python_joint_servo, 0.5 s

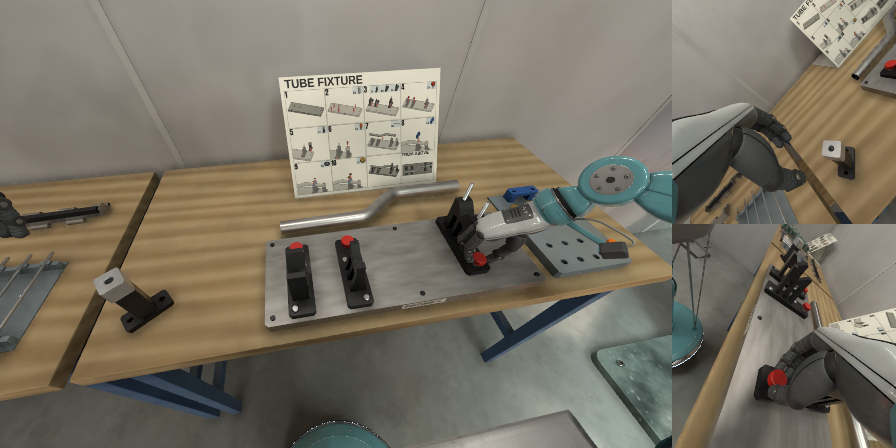R joints 69 87 -75 112 113 -53 -55, 393 -350 911, 0 -2 -100, 37 93 -2, 20, tips 14 30 124, 21 65 125, 4 63 125. L joints 143 93 -108 131 88 -79 30, 396 360 1098, 0 0 -100, -98 17 0, 47, tips 15 -16 125, 24 -77 126, 6 -78 125. Torso joints 285. Base. Camera 154 -13 1338, 66 -11 -75, -17 -99 0
right.servo_j([1.211, 1.525, -1.307, 1.961, 1.971, -0.932, -0.965])
right.gripper.move(0.020)
right.move_thumb(0.014, 0.030, 0.124)
right.move_index(0.021, 0.065, 0.125)
right.move_middle(0.004, 0.063, 0.125)
left.servo_j([2.495, 1.629, -1.888, 2.291, 1.531, -1.375, 0.521])
left.gripper.move(0.047)
left.move_thumb(0.015, -0.016, 0.125)
left.move_index(0.024, -0.077, 0.126)
left.move_middle(0.006, -0.078, 0.125)
torso.move(0.285)
base.move(0.000, 0.000, 0.000)

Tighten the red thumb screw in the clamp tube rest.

right.servo_j([1.183, 1.548, -1.292, 1.986, 1.956, -0.879, -0.901])
right.gripper.move(0.023)
right.move_thumb(0.014, 0.027, 0.124)
right.move_index(0.022, 0.067, 0.125)
right.move_middle(0.005, 0.066, 0.125)
left.servo_j([2.495, 1.627, -1.888, 2.291, 1.531, -1.376, 0.523])
left.move_thumb(0.015, -0.015, 0.125)
